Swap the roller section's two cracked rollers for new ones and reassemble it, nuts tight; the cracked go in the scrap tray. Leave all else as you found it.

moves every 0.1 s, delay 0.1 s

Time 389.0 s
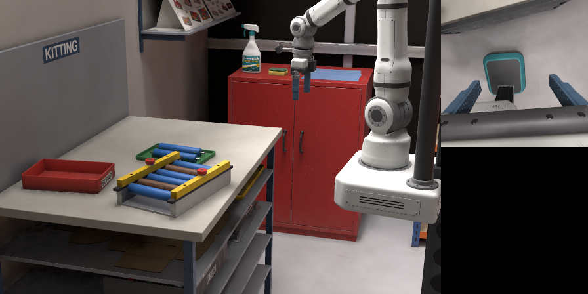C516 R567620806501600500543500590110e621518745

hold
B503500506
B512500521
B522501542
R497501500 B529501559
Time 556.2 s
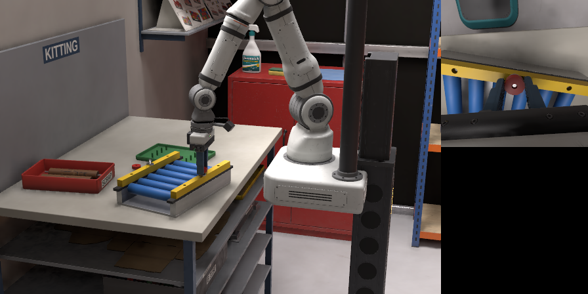C516 R484663733500600500473500404031e531525746

R499501500500524500500
R499501500499548500500
R499501500499562500500
R499501500499564500500
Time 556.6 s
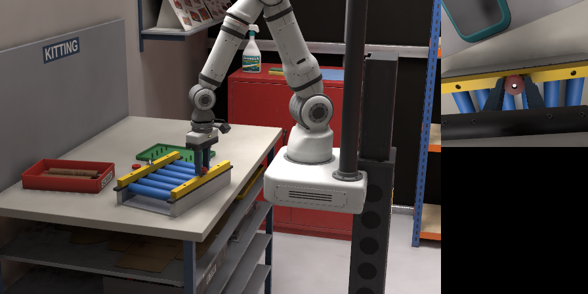C516 R484663733500600500437500422031e531525746

R499501500499564500500
R499501500499564500500
R499501500499564500500
R500501500499564500500
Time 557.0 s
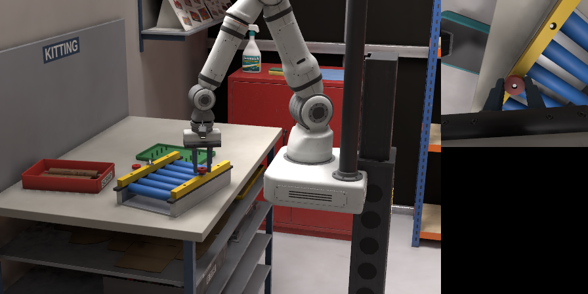C516 R484663733500600501400500498031e531525746

R500501500499564500500
R500501500499564500500
R500501500499564500500
R500501500499564500500
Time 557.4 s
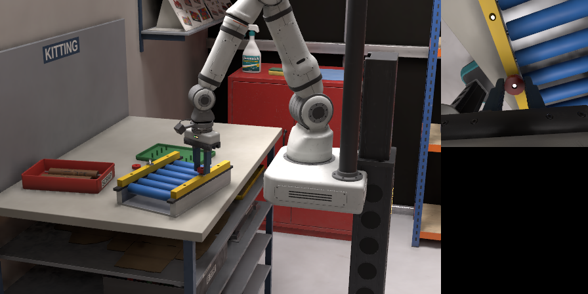C516 R484663733500600501427500568031e531525746

R500501500499563500500
R500501500499563500500
R500501500499564500500
R500501500499564500500
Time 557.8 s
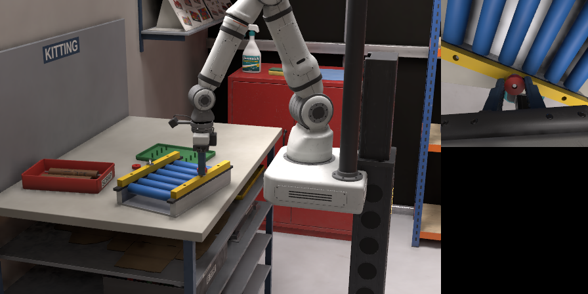C516 R484663734500600501515499599031e531525746

R500501500498564501500
R500501500498564501500
R500501500499564501500
R500501500499563500500
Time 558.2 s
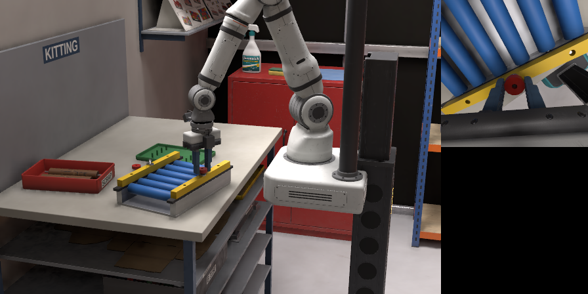C516 R484663734500600501586500551031e531525746

R500501500499563501500
R500501500499564501500
R500501500499564501500
R499501500499559501500
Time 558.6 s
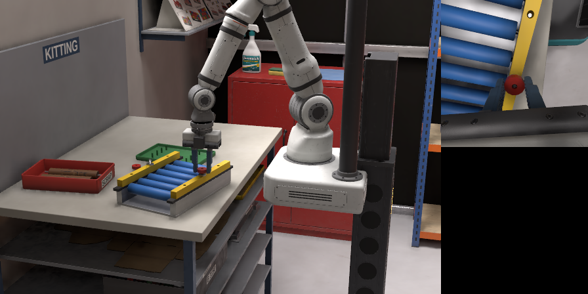C516 R484663734500600501597500478031e531525746

R499501500499539501500
R499501500500517500500
hold
hold
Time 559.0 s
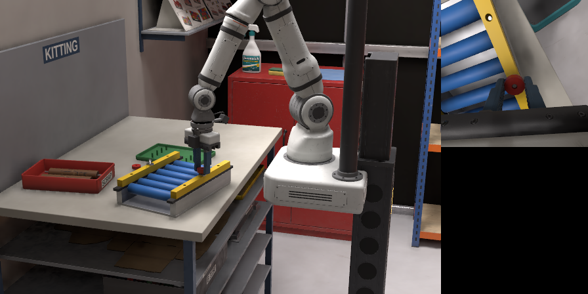C516 R484663734500600500570500429031e531525746

hold
R500500500
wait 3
R500500500500500500510
R500500500500500500509
hold
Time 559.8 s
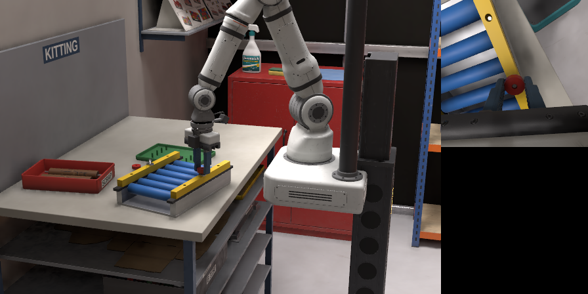C516 R484663734500600500570500429035e531525746

hold
R500500500500491500500
R500501500500468500500
R499501500500448500500
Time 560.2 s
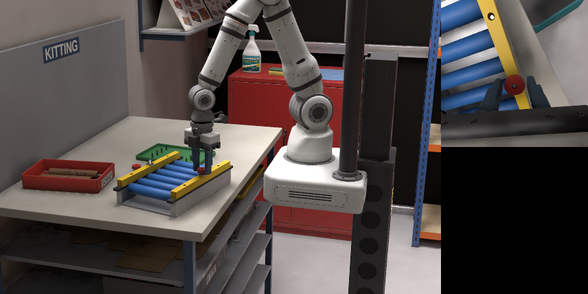C516 R484663734500600500576500435040e531525746

R500500500500439500500
R500500500500438501500
R500500500501437501500
R500500500501437500500
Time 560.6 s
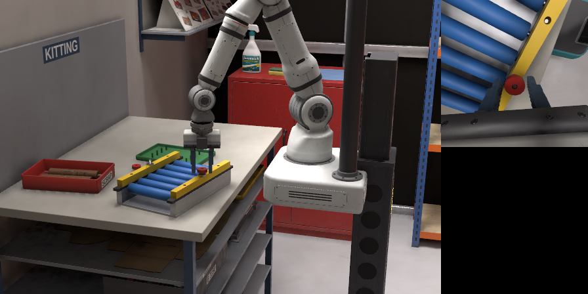C516 R484663734499600500599501512040e531525746

R500500500501437500500
R500500500500437500500
R500500500501437500500
R500499500501437500500
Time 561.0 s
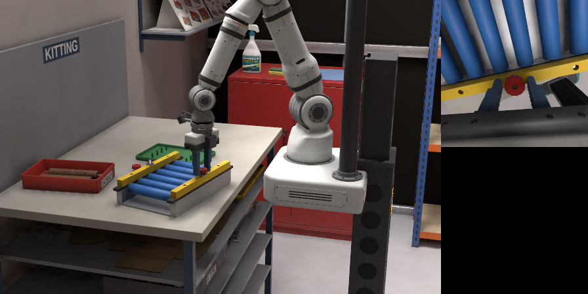C516 R484663734499600500554500584040e530525746

R500500500501437500500
R501500500500437500500
R501500500501437500500
R500500500501437500500
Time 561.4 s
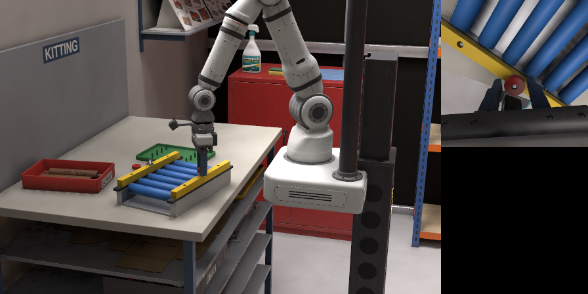C516 R484663733500600500470500595040e530525746

R500500500501437500500
R500500500500437500500
R500499500500437500500
R500499500501437500500
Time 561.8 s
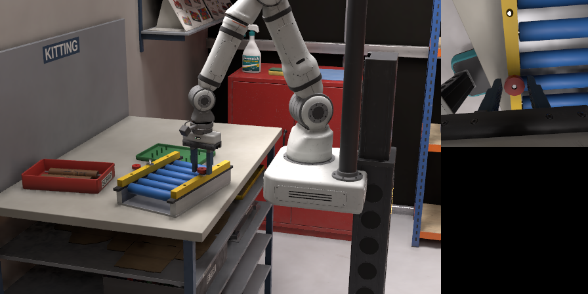C516 R484663733500600500408500539040e530525746

R500500500501437501500
R500500500501437501500
R500500500500437500500
R500500500501437500500
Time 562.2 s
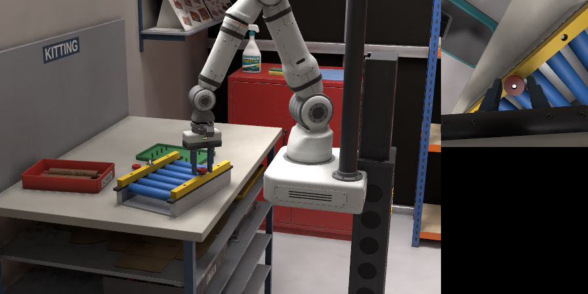C516 R484663733499600500411500454040e531525746

R500500500501437500500
R500500500500446500480
R500499500500468500500
hold
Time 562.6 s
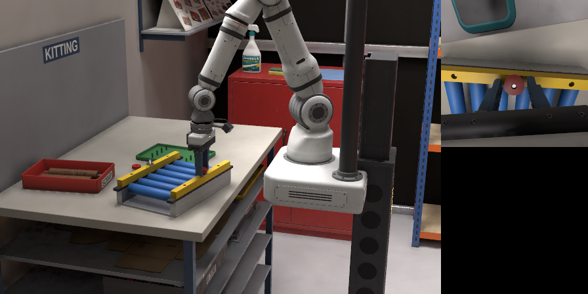C516 R484663733500600500470500405040e530525746

R500500500
hold
hold
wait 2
R500500500500524500500
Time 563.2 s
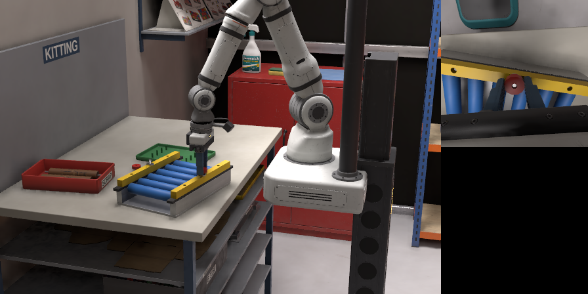C516 R484663734500600500474500404030e531525746

R500500500499549500500
R500500500499562500500
R500500500499563500500
R500500499499563500500
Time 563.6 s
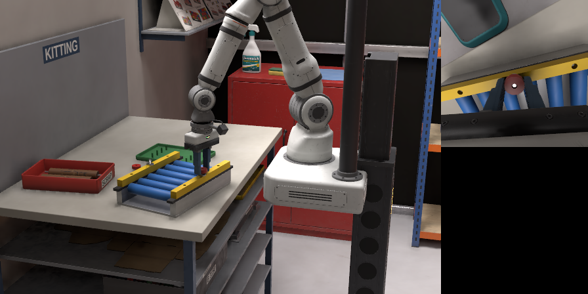C516 R484663734500600500429500430030e531525746

R500500499499563500500
R500500499499563500500
R500500499499563500500
R499500499499563500500
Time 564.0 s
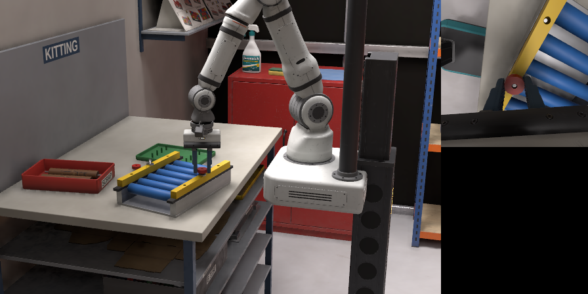C516 R484663734500600501400500509030e530525746

R499500499499563501500
R499500499499563501500
R499500499499563500500
R499500500499563500500
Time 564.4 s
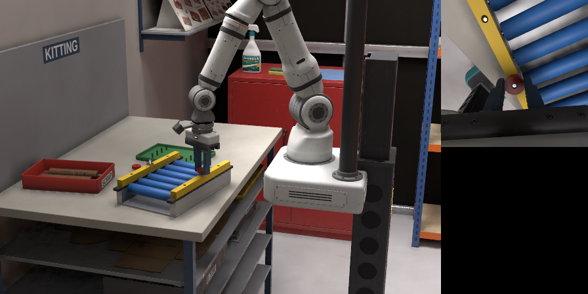C516 R484663734500600501443499582030e530525746

R499500500499563500500
R499500500499563500500
R499500500499563500500
R499500500499563500500
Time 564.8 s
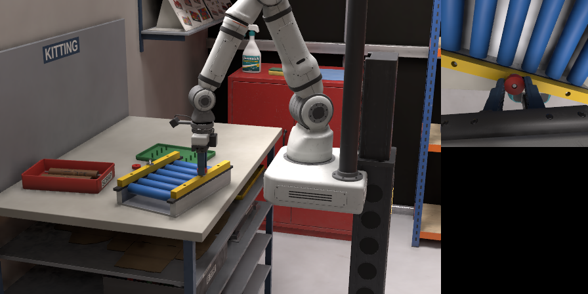C516 R484663733500600501526499596030e530525746

R499500500499564501500
R499501500499564501500
R499501500499563500500
R500501500499563500500
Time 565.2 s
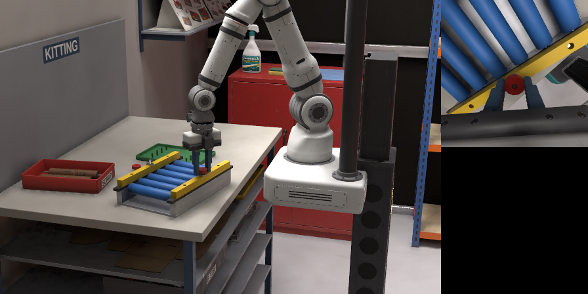C516 R484663733500600501586500551030e530525746

R500500500499563500500
R500501500499563500500
R500501500499559500500
R500500500499539500500
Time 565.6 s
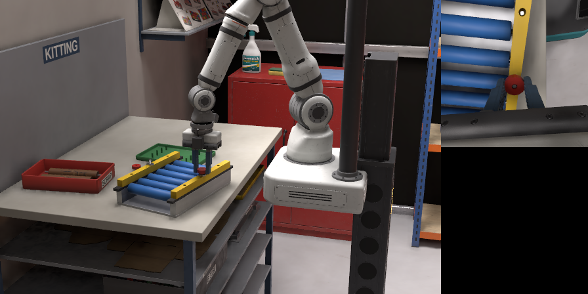C516 R484663734500600500590500457029e530525746

hold
R500500500500503500500
hold
hold
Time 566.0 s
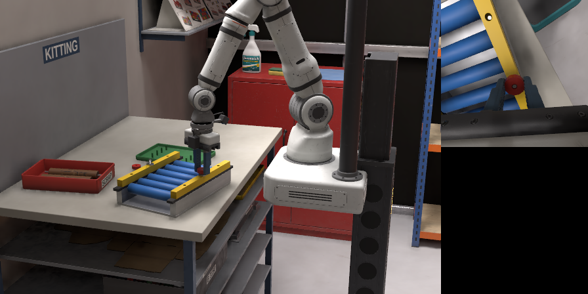C516 R484663733500600500570500429029e530525746

hold
R500500500500500500511
hold
hold
hold
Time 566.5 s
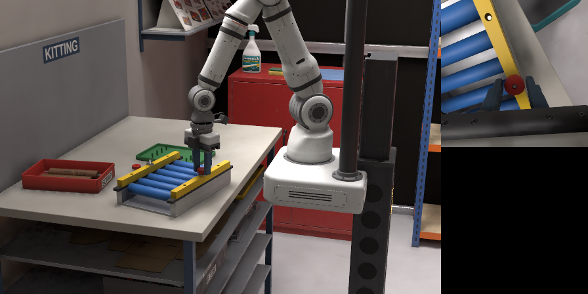C516 R484663733500600500570500429040e530525746

R500500500500487500500
R500500500500464500500
R500500500500445501500
R500500500500438501500
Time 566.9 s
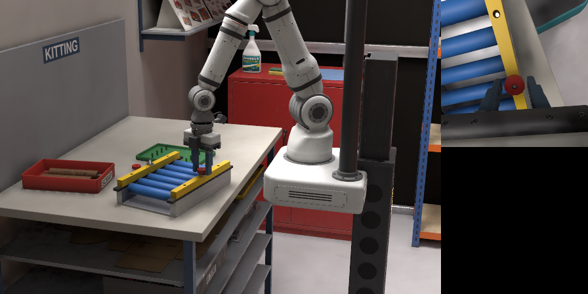C516 R484663733500600500583500445040e530525746

R500500500501437500500
R500500500501437500500
R500500500501437500500
R500500500501437500500
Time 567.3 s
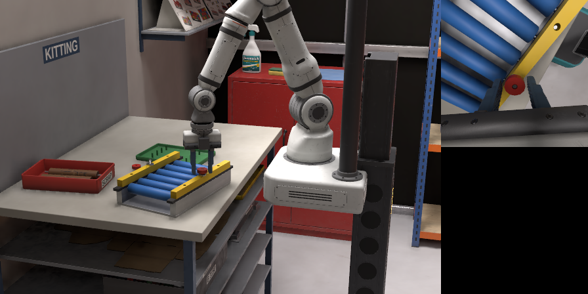C516 R484664733499600500596500528040e530525746

R500500500501437500500
R500500500500437500500
R500500501500437500500
R500499500501437500500
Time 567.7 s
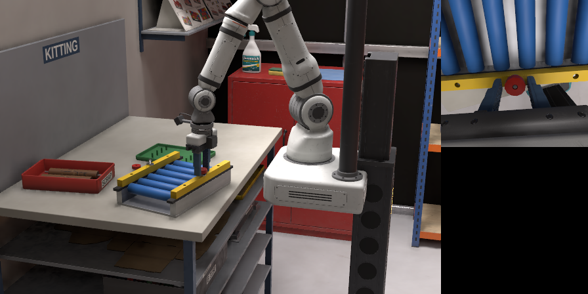C516 R484664733499600500550500586040e530525746

R500500500501437500500
R500500500501437500500
R500500501501437500500
R500499500501437500500
